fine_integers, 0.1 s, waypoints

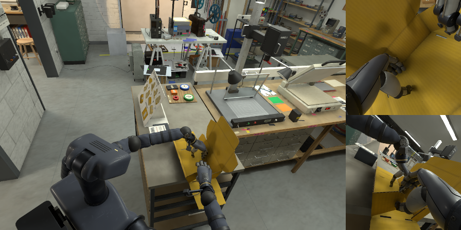R 556 -114 941, 46 45 -76, 60 48 64, 49, tips 14 15 124, 21 79 125, 4 79 125, -12 80 122, -27 82 110. L 692 -33 877, 0 0 -100, -65 76 0, 43, tips 15 -18 124, 21 -76 125, 4 -77 125, -12 -77 122, -27 -79 110. Base. Camera -61 -377 1860, 61 48 -63, 66 -75 8
55552,-11425,94089,11562,24855,9378,4888,1426,1513,12406,2116,7925,12532,402,7878,12516,-1208,7968,12172,-2726,8167,10955,69155,-3350,87735,-10866,29474,-63,4332,1489,-1799,12407,2101,-7606,12528,395,-7657,12510,-1225,-7669,12154,-2736,-7892,10951,0,0,0

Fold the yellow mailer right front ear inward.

55772,-10432,94221,10516,25340,9358,4716,1490,1686,12361,2113,7907,12530,405,7795,12513,-1206,7812,12175,-2737,8093,10953,69180,-3115,87159,-10899,29479,-10,4702,1571,-1459,12440,2035,-7537,12547,398,-7652,12585,-1219,-7644,12150,-2738,-7882,10967,-1,0,8
